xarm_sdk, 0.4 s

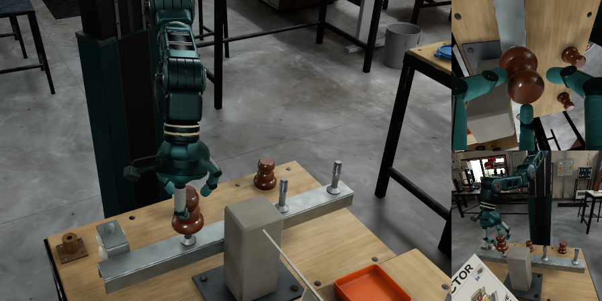R 507 -348 244, -16 20 -97, -58 77 26, 56, tips 0 -36 153, 31 18 153, -31 18 152. Base. Camera 1074 -874 878, -55 62 -56, 74 67 1
arm.set_servo_cartesian([506.9, -347.7, 244.0, 165.1, 0.0, -142.8])
arm.set_gripper_position(320)
arm.move_thumb(0.0, -36.3, 152.8)
arm.move_index(31.2, 18.0, 152.8)
arm.move_middle(-31.2, 18.0, 152.4)
base.move(0.0, 0.0, 0.0)

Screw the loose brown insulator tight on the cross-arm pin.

arm.set_servo_cartesian([506.3, -348.6, 244.0, 165.0, 0.0, -143.0])
arm.set_gripper_position(268)
arm.move_thumb(0.0, -29.8, 152.8)
arm.move_index(25.7, 14.5, 152.8)
arm.move_middle(-26.7, 15.5, 152.4)
base.move(0.1, 0.0, 0.0)
